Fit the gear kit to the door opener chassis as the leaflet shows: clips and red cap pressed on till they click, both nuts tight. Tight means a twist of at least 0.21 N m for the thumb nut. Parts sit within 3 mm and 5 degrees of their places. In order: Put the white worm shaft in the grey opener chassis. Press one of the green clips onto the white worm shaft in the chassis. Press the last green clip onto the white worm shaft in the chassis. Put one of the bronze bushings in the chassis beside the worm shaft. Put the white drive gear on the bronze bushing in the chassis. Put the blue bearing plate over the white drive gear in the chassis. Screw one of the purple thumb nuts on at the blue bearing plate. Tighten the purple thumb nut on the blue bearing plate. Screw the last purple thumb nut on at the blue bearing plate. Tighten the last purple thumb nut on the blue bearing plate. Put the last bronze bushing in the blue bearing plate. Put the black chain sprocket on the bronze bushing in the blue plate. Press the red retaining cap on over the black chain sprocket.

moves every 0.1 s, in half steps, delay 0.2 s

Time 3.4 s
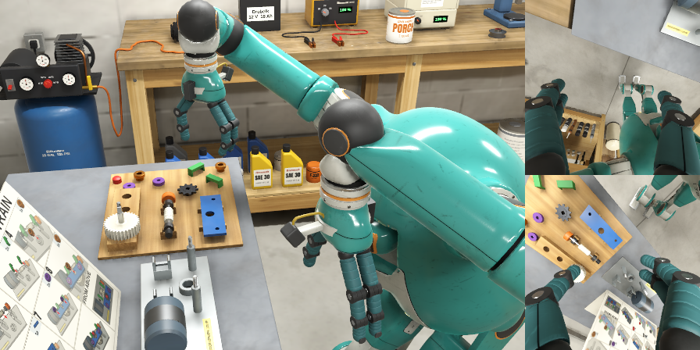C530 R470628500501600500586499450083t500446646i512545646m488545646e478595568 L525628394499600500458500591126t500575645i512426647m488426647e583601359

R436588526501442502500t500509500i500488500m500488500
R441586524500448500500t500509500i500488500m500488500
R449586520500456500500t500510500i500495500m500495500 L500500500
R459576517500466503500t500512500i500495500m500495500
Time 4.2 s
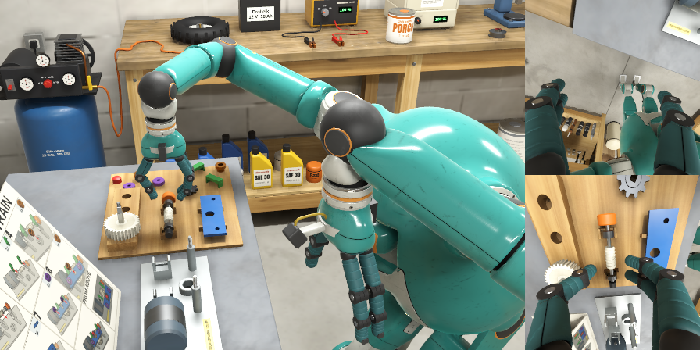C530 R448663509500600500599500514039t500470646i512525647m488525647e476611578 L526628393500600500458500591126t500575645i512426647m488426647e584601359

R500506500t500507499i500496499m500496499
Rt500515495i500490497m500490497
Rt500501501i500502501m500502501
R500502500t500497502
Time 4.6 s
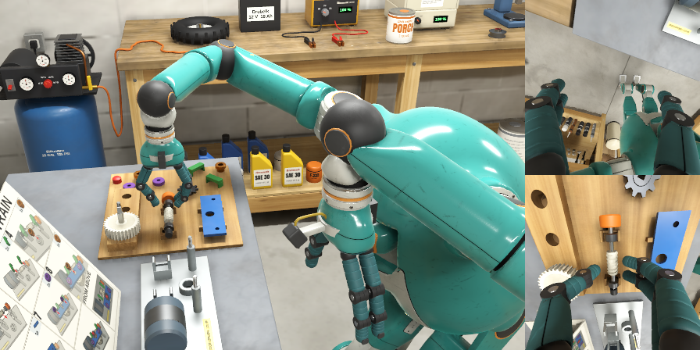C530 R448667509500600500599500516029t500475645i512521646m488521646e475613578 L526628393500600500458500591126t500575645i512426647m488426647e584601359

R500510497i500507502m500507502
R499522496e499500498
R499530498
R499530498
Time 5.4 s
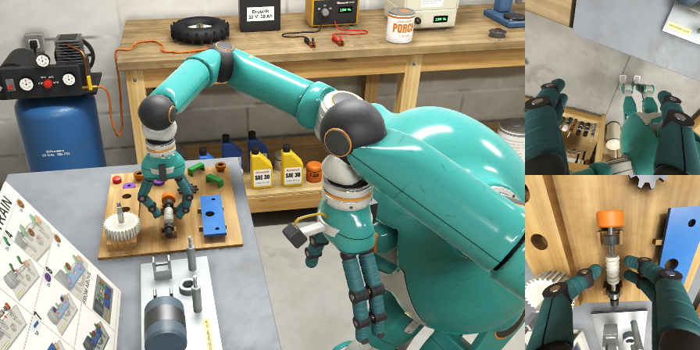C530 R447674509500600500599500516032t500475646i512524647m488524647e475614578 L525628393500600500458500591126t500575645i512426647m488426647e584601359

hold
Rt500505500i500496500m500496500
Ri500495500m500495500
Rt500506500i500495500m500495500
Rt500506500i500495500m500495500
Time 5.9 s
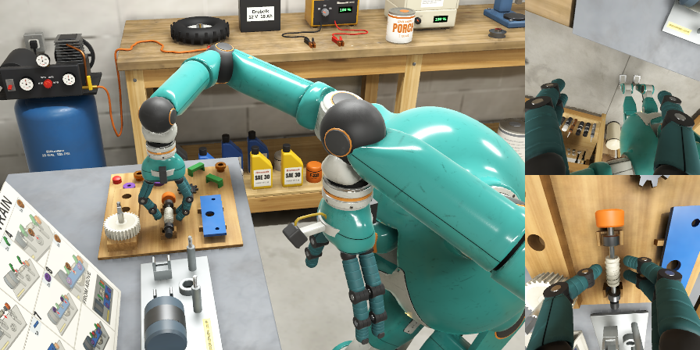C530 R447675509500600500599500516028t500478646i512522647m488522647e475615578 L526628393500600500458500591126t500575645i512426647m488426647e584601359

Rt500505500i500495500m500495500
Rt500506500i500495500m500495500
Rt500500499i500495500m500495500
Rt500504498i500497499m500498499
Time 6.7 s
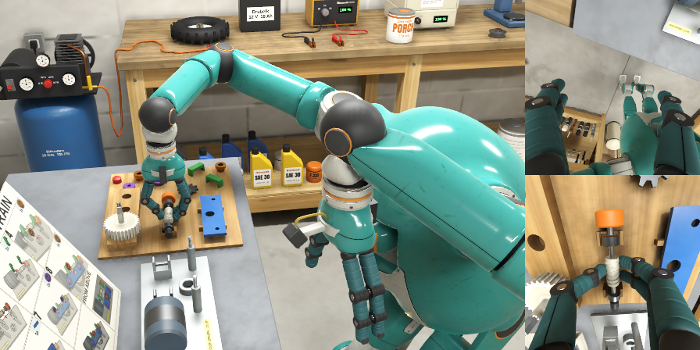C530 R447675509500600500599500516014t500485645i512516647m488516647e475615578 L526628393500600500458500591126t500575645i512426647m488426647e584601359

hold
hold
R500480500
R499456498
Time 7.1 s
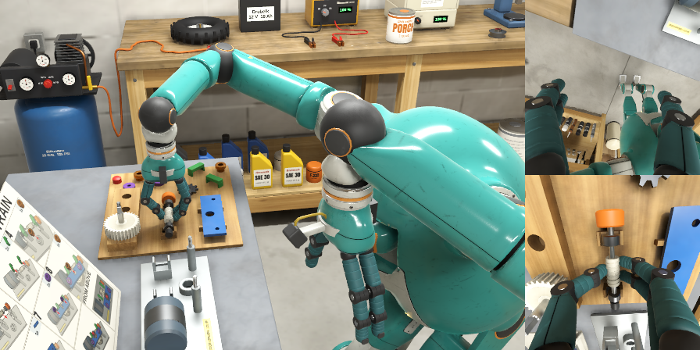C530 R447675509500600500599500516013t500485645i512515647m488515647e475615578 L526628393500600500458500591126t500575645i512426647m488426647e584601359

R500430484
R505416466
R511422436e482470442
R516442408500498500500e474472417
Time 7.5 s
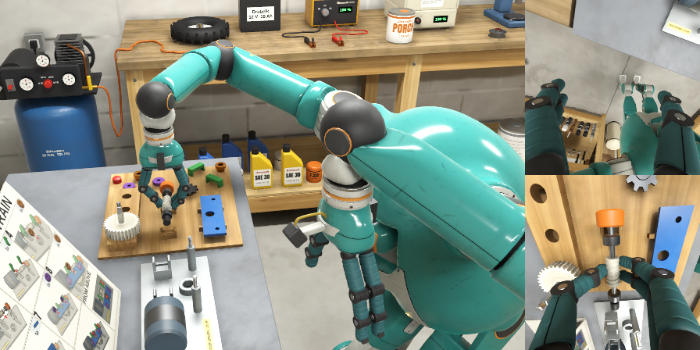C530 R447664507500600500599500516013t500485645i512515647m488515647e475613577 L526628393500600500458500591126t500575645i512426647m488426647e584601359

R513460389e471478398
R509470382500498500500e475486390
R509480379500496500500e482488384
R512486379e492490386
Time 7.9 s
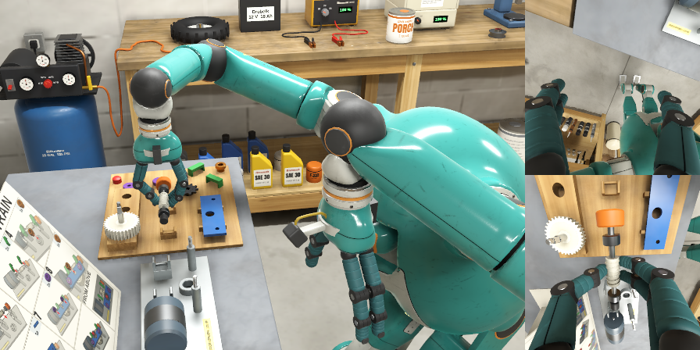C530 R450652483500600500599500517013t500485645i512515647m488515647e468607554 L526628393500600500458500591126t500575645i512426647m488426647e584601359

R513498386498498501500e498496393
R514516396498498501500e502506404
R508542430e499518438
R503560463e495526473
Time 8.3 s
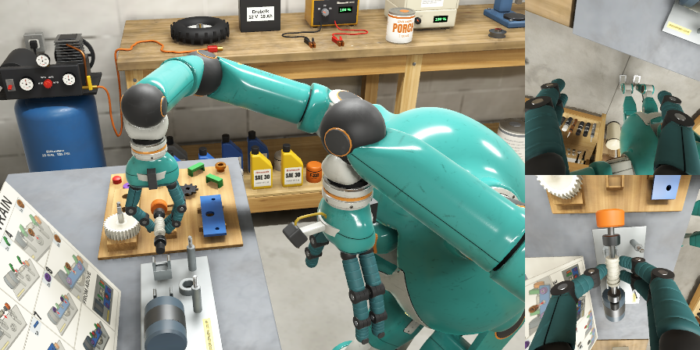C530 R453652459500600500598500519013t500485645i512515647m488515647e467606531 L526628393500600500458500591126t500575645i512426647m488426647e584601359

R500558487e492528494
R499540496e496516501
R500520500e497508503
hold
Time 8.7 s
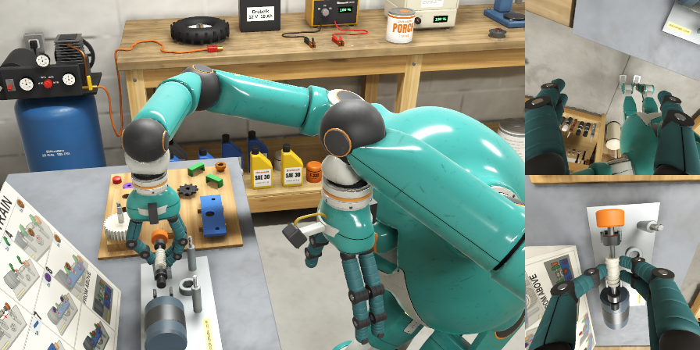C530 R453663454500600500598500519013t500485645i512515647m488515647e466611527 L525628393500600500458500591126t500575645i512426647m488426647e584601359

hold
hold
R500500500
R500502500500498500500
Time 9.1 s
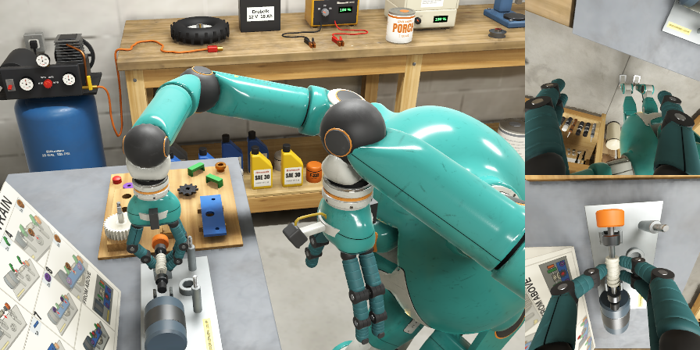C530 R453664454500600500598500519013t500485645i512515647m488515647e466611527 L526628393500600500458500591126t500575645i512426647m488426647e584600359

R500506500
R500508500
R500510500
R500510500
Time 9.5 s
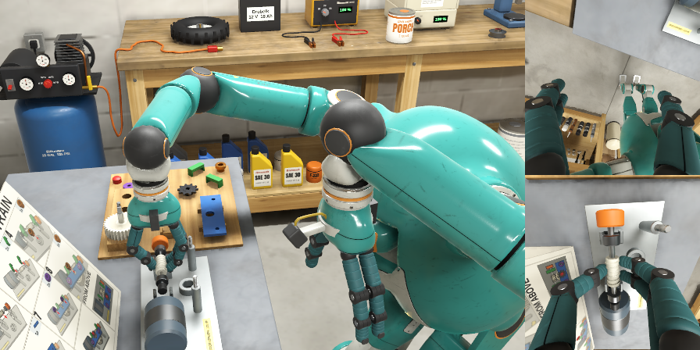C530 R453665454500600500598500520013t500485645i512515647m488515647e466612527 L526628393500600500458500591126t500575645i512426647m488426647e584600359

R502510499
R502510499
R500510500
R500510500
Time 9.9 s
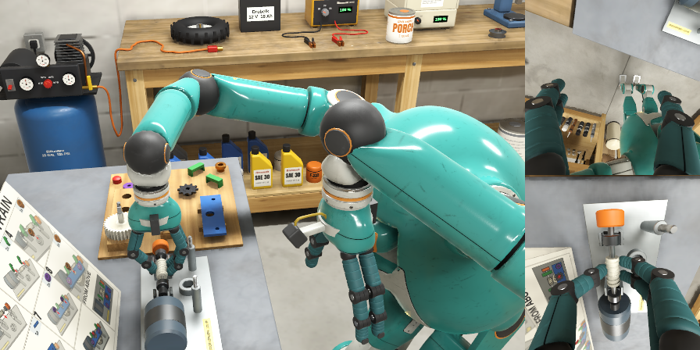C530 R453667454500600500598500520013t500485645i512515647m488515647e466613527 L526628393500600500458500591126t500575645i512426647m488426647e584600359

R500510500
R500510500
R500510500
R500510500
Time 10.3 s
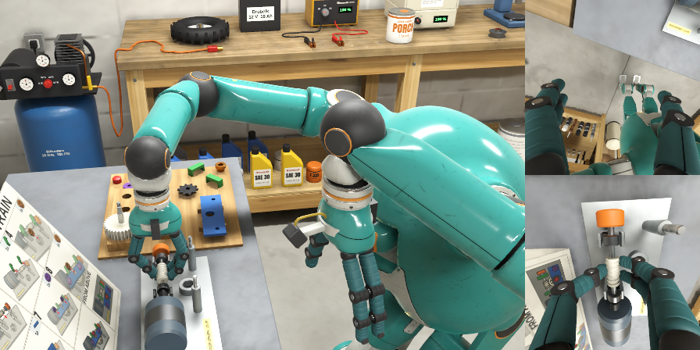C530 R453669453500600500598500520013t500485645i512515647m488515647e465614527 L526628393500600500458500591126t500575645i512426647m488426647e584600359

R500510500
R500508500
R501508502
hold
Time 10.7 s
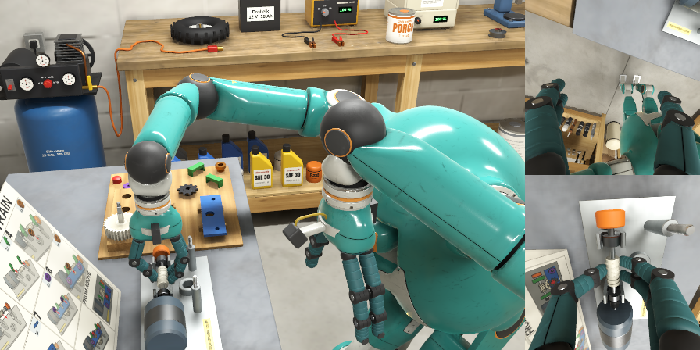C530 R453671453500600500598500520013t500485645i512515647m488515647e465615527 L526628393500600500458500591126t500575645i512426647m488426647e584600359

hold
R500500500
hold
hold
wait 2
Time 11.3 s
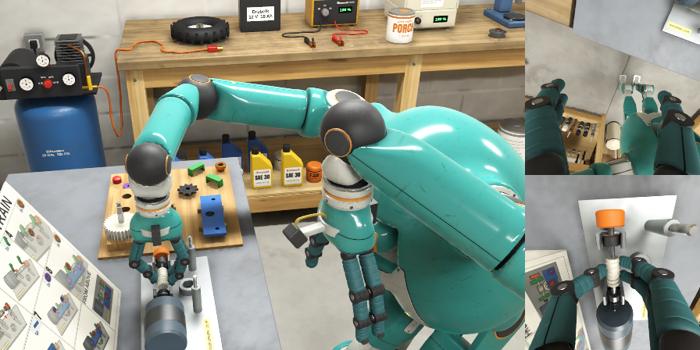C530 R453672453500600500598500520015t500484645i512516647m488516647e465616527 L526628393500600500458500591126t500575645i512426647m488426647e584600359

Rt500508497i500494498m500494498
Rt500502499i500498499m500498499
Rt500499500i500501500m500501500
Rt500498500i500502500m500502500
Rt500497500i500503500m500503500
Rt500497500i500503500m500503500
hold
Rt500498500
R500496500
R500478500
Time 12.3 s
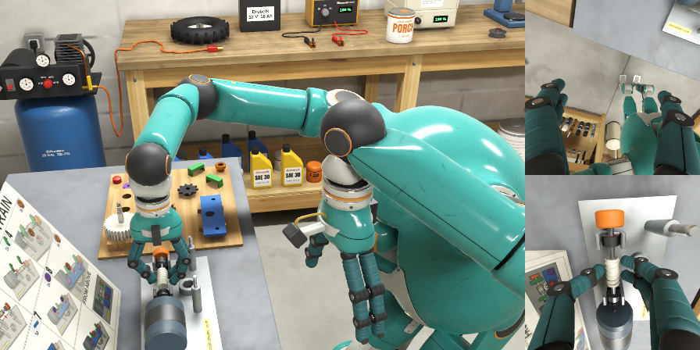C530 R453672453500600500598500520022t500480645i512519647m488519647e465616527 L526628393500600500458500591126t500575645i512426647m488426647e584600359

R500456503
R501430510500502500500
R504418526500506500500t500495500i500505500m500505500
R511432562500512500500t500487500i500513500m500513500e505462559
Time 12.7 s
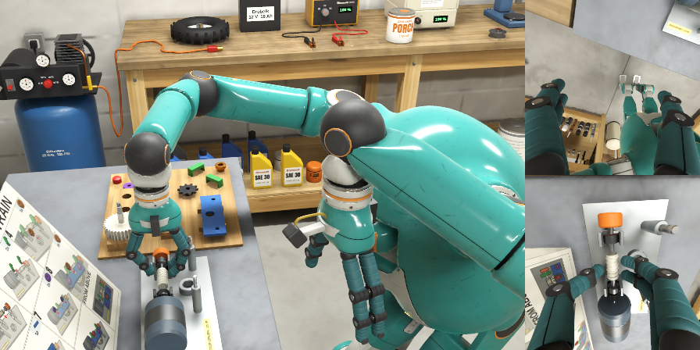C530 R453666454500600500598500520023t500480645i512520647m488520647e465614527 L525628393500600500458500591126t500575645i512426647m488426647e584600359

R517458596500518500500t500486500i500514500m500514500e504472594
R517482615500524500500e508482614
R516496618502528499500
R516504618502532499500
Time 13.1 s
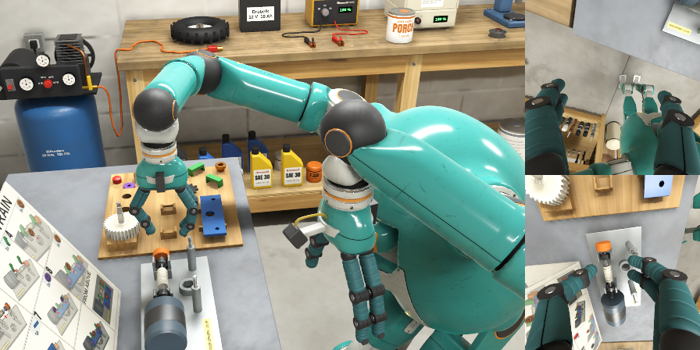C530 R456653469499600499600501509047t500467646i512532647m488531647e467606539 L526628393500600500458500591126t500575645i512426647m488426647e584600359

R518512616502534499500
R521514617502534499500
R523514617502534499500
R522516615502534499500
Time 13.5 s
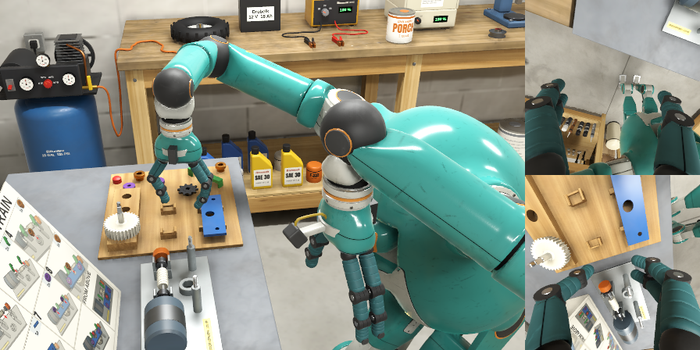C530 R460654494499600499599501485053t500465645i512534647m488534647e471606564 L526628393500600500458500591126t500575645i512426647m488426647e584600359

R519516615502534499500
R518518616500532497500
R519520615502530499500
R521522611502528499500
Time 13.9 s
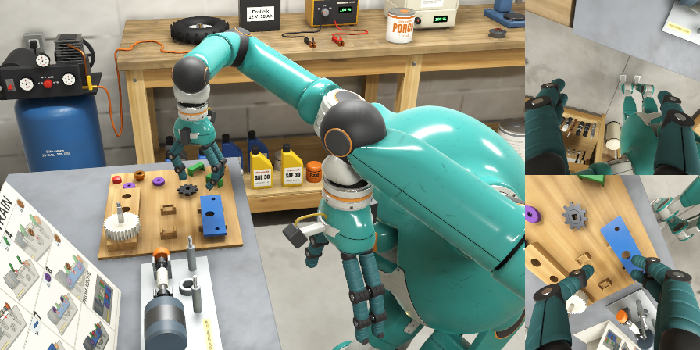C530 R464658519499600500592500461053t500465645i512534647m488534647e483608588 L526628393500600500458500591126t500575645i512426647m488426647e584600359

R517524603502524499500
R512530587500518500500
R506534566500512500500e561508535
R504534539502506499500e533510520
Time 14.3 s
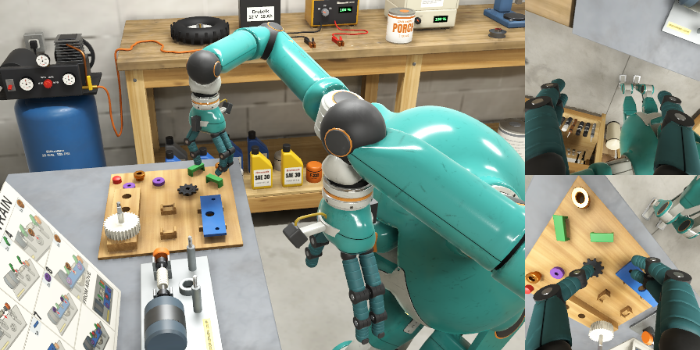C530 R469664544500600499582500443053t500465645i512534647m488534647e508611608 L526628393500600500458500591126t500575645i512426647m488426647e584600359

R501528517
R500516506
hold
hold
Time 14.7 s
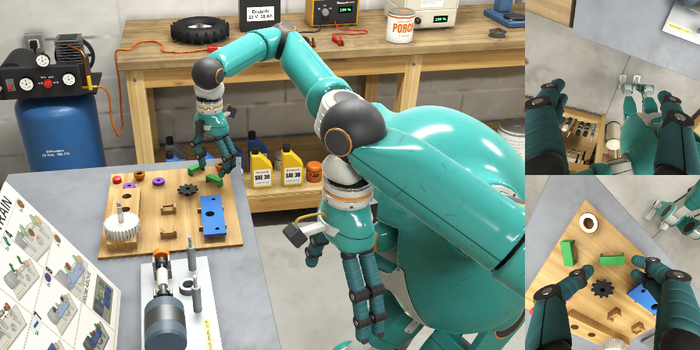C530 R469669550500600500580500441053t500465645i512534647m488534647e512612611 L525628393500600500458500591126t500575645i512426647m488426647e584600359

R500502500
R500516500500502500500
R501530502
R501532502
R500526500
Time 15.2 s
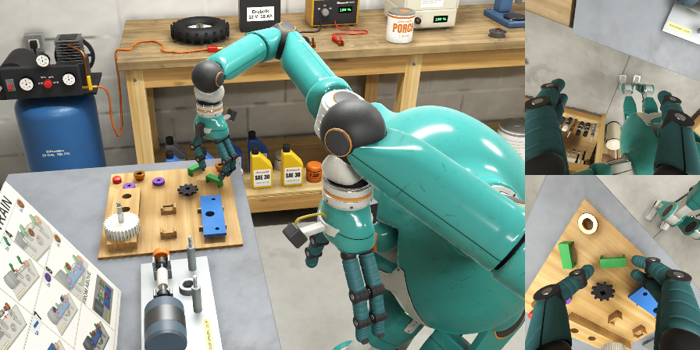C530 R469672550500600500580500440053t500465645i512534647m488534647e512612611 L526628393500600500458500591126t500575645i512426647m488426647e584600359

R500516500
hold
R500500500
Rt500504500i500495500m500495500
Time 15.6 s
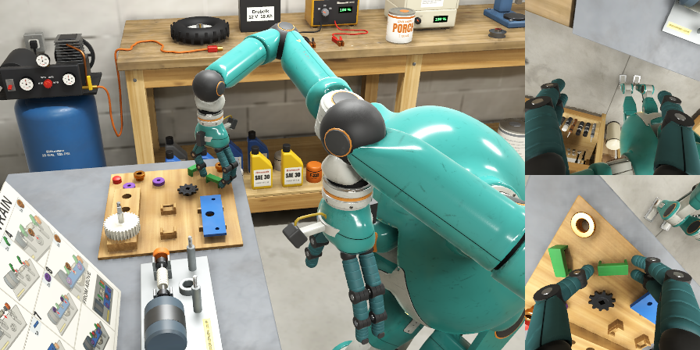C530 R469677550500600500580500440053t500465645i512534647m488534647e512612611 L526628393500600500458500591126t500575645i512426647m488426647e584600359

Rt500505500
Rt500505500i500494500m500494500
Rt500505500i500494500m500494500
Rt500505500i500494500m500494500
Rt500505500i500494500m500494500
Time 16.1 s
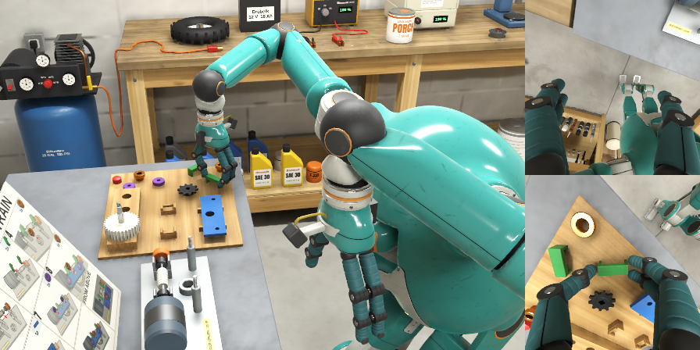C530 R469676550500600500580500440043t500469646i512529647m488529647e512612611 L526628393500600500458500591126t500575645i512426647m488426647e584600359

Rt500501499i500498499m500498499
Rt500508498i500495498m500494498
Rt500514496i500490497m500490497
Rt500518494i500488496m500487496
Rt500517495i500488497
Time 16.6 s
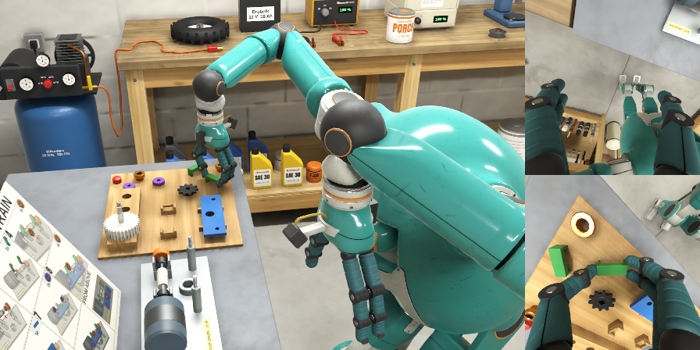C530 R469676550500600500580500440039t500471646i512526647m488527647e512612611 L526628393500600500458500591126t500575645i512426647m488426647e584600359

R500496500t500517495i500488497m500486496
R500478500
R499458493500504500500
R494442466500516500500
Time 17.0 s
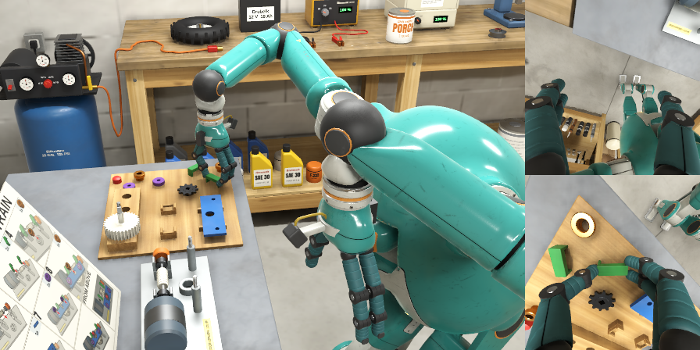C530 R469676550500600500580500440036t500473645i512525646m488526647e512612611 L526628393500600500458500591126t500575645i512426647m488426647e584600359

R491438434500530500500i500496499m500482495
R486446404500546500500i500501500m500480494
R483460385500560500500
R483470378500568500500
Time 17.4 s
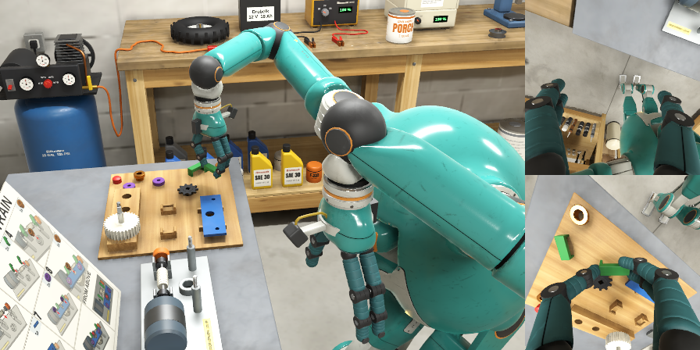C530 R468663540500600500569500428031t500475645i512516644m488529647e500610604 L526628393500600500458500591126t500575645i512426647m488426647e584600359

R484476380500574500500e411484405
R488480387500576500500e428480404
R489482391498576501500e442480405
R490486396498576501500
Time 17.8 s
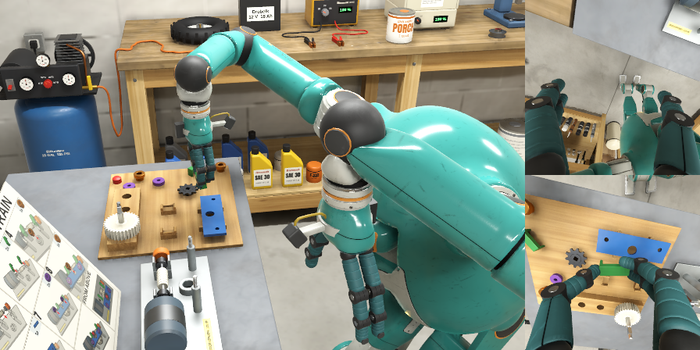C530 R465658518500600500532500405031t500475645i512517644m488529647e484608589 L525628393500600500458500591126t500575645i512426647m488426647e584600359

R488486400498576501500
R489484401498576501500
R491482400498576501500
R490482396500576500500e485476400
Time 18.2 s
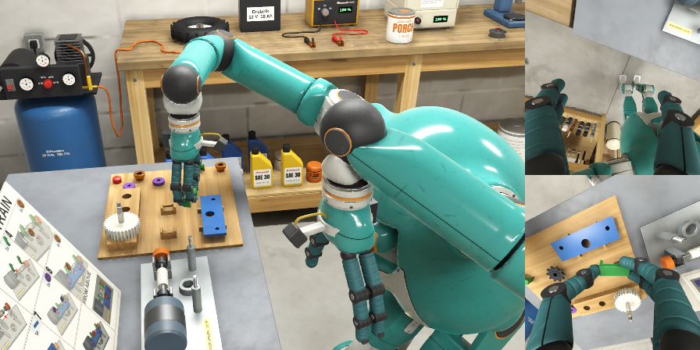C530 R462654492500600501469500405031t500475645i512517644m488529647e471604563 L525628393500600500458500591126t500575645i512426647m488426647e584600359

R486484394500576500500i500501501e493476393
R486486388498574501500e500480389
R486494385498572501500
R485504384498564501500
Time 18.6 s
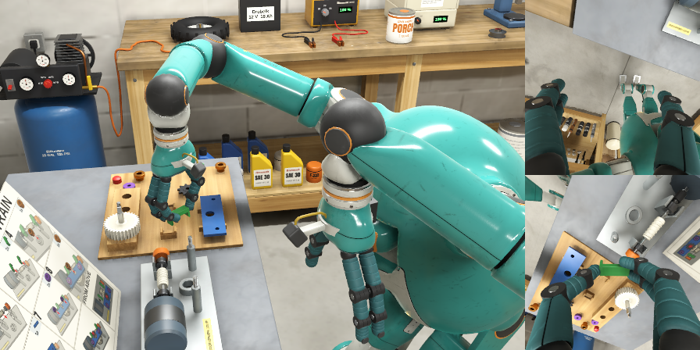C530 R459650472500600501428501431031t500475645i512517644m488529647e469600546 L526628393500600500458500591126t500575645i512426647m488426647e584600359

R486520388498554501500
R489544420500536503500
R492560454498520501500
R494558481498508501500e497520484
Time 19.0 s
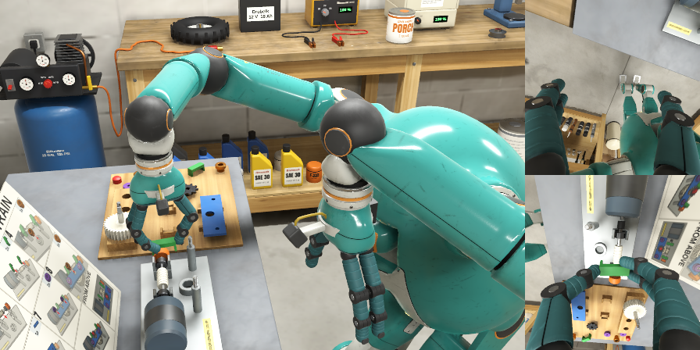C530 R456651448501600501404501472031t500475645i512517645m488529647e471600520 L526628393500600500458500591126t500575645i512426647m488426647e584600359

R496544495
R502522499498500501500
hold
hold
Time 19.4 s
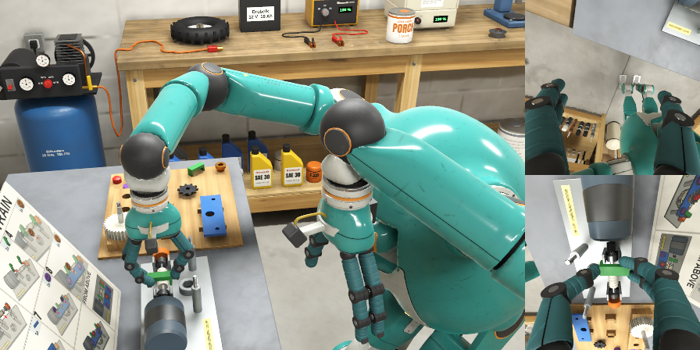C530 R455663442500600501402500481031t500475645i512517645m488529647e471605514 L525628393500600500458500591126t500575645i512426647m488426647e584600359

Ri500502501m500479493
hold
R502500499500496500500
R503502497500490500500
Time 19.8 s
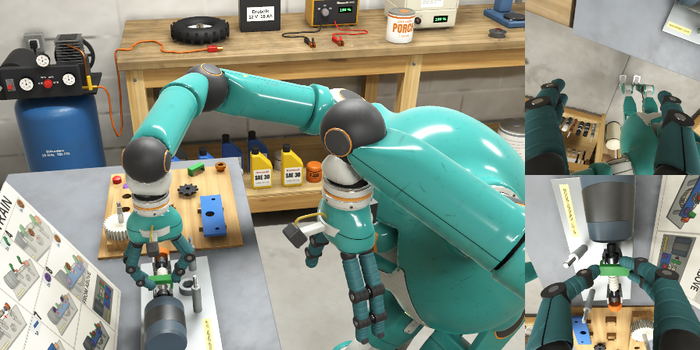C530 R455663442500600500402500481031t500475645i512518645m488529647e471605515 L526628393500600500458500591126t500575645i512426647m488426647e584600359

R502504496500488500500
R502504496500490500500
R503504497500494500500
R502508499
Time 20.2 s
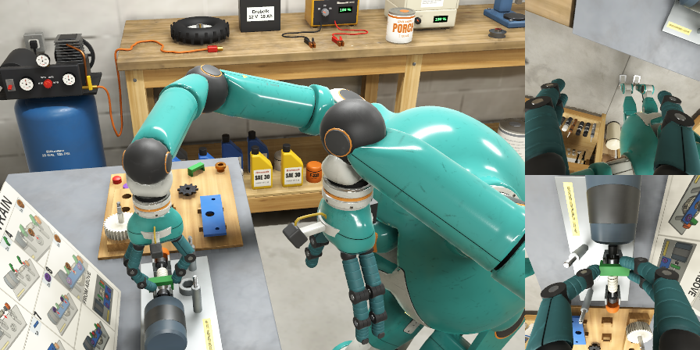C530 R456664441500600500403500475031t500475645i512518645m488529647e471606514 L526628393500600500458500591126t500575645i512426647m488426647e584600359

R500510500
R500510500
R500508500
R500510500
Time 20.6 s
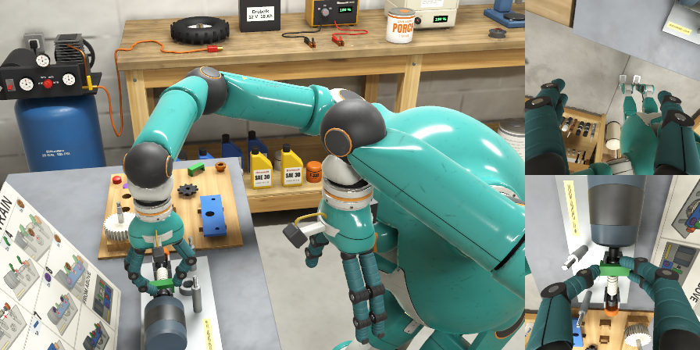C530 R456665441500600500404500473031t500475645i512518645m488529647e471606514 L526628393500600500458500591126t500575645i512426647m488426647e584600359

R500510500
R500510500
R500508500
R500508500
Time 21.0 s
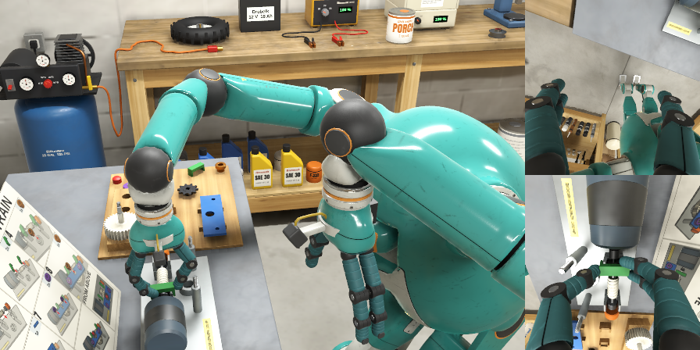C530 R456668441500600500404500473031t500475645i512518645m488529647e470608514 L526628393500600500458500591126t500575645i512426647m488426647e584600359

hold
hold
hold
R500500500500500500500
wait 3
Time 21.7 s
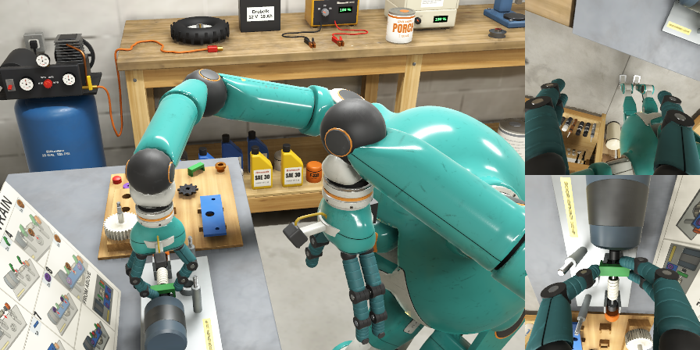C530 R456668441499600500404499473031t500475645i512518645m488528646e470608514 L526628393500600500458500591126t500575645i512426647m488426647e584600359

Rt500509498m500487497
Rt500501500i500501500m500498500
Rt500499500m500501500
Rt500498500i500503500m500502500
Rt500498500m500502500
hold
Ri500503501
Rm500499500
R499494498m500497500
R499476498i500503500
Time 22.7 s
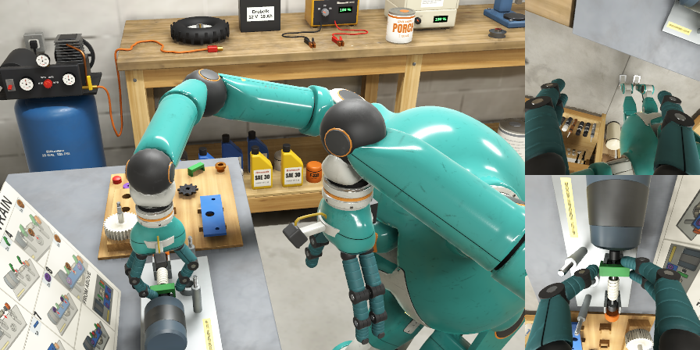C530 R456668441499600500404499473037t500472645i512520646m488532647e470608514 L526628393500600500458500591126t500575645i512426647m488426647e584600359

R499452508
R500432534502498499500i500501500
R499432564502494499500t500494500i500510501m500504500
R498456596499490498500t500493500i500511501m500505500e489472598
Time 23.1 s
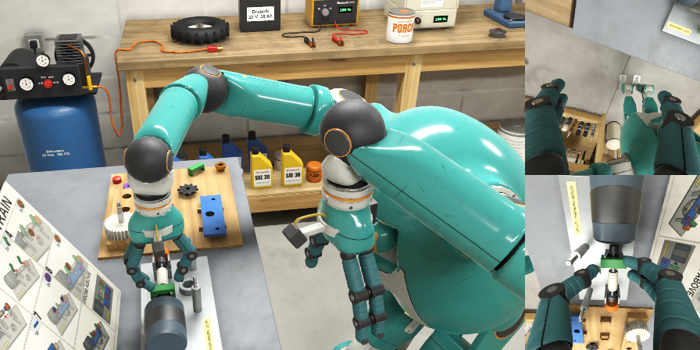C530 R456659444500600501404500472037t500472645i512523646m488529647e471604517 L526628393500600500458500591126t500575645i512426647m488426647e584600359

R499482619499488498500m500505500e489482623
R499500628500486500500i500505500e494496629
R500508626502484499500e502506625
R501512628502482499500e512508621
